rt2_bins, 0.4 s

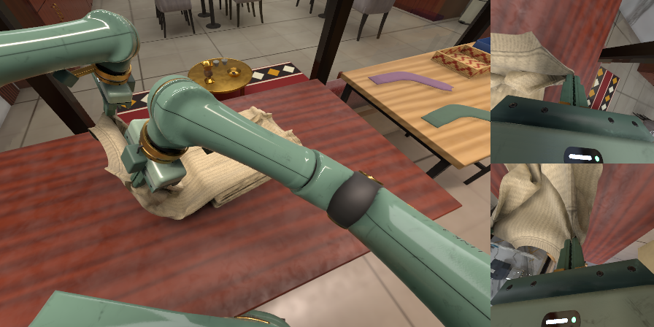R 337 246 223, -6 61 -79, -69 -60 -41, 2. L 527 415 226, 4 53 -85, 69 59 41, 2. Base. Head 8 52. Camera 145 10 556, 61 9 -79, 14 -99 0

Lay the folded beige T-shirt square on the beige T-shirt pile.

0 128 128 128 128 128 128 255 128 128 128 128 128 128 255 132 123 128 128 128
